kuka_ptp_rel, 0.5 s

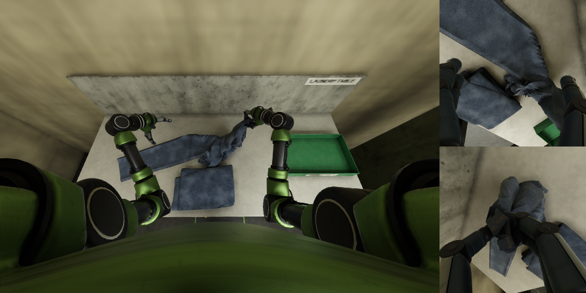R joints 5 3 114 43 -66 138, 587 -156 315, 33 27 -91, -71 -56 -42, 1, tips 0 -21 144, 12 -6 143, -12 1 146. L joints 27 6 114 48 -88 128, 532 320 309, 21 -16 -96, 76 -59 26, 126, tips 0 75 145, 12 -74 147, -12 -74 147. Torso joints 819. Base. Head 0 63. Camera 97 1 985, 45 0 -89, 0 -100 0

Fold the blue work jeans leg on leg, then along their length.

R: PTP_REL {A1 4.45, A2 0.41, A3 -8.83, A4 1.87, A5 0.47, A6 -8.17}
R: GRIP(0.3)
R: SET_thumb({thumb_x 0.0, thumb_y 1.0, thumb_z 0.0})
